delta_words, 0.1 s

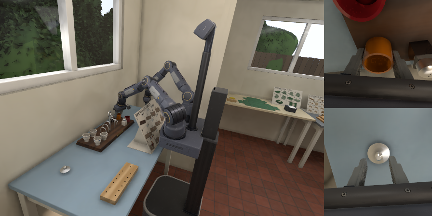R -85 654 1596, 1 100 -1, -23 0 -97, 40. L -327 669 1363, -22 96 14, -54 -1 -84, 50. Base. Camera 721, 4 37 93, 99 -11 0

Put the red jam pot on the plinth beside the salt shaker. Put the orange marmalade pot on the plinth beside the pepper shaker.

R right 0 L right 1 down 6 tipaway 0 close 10 B500500500
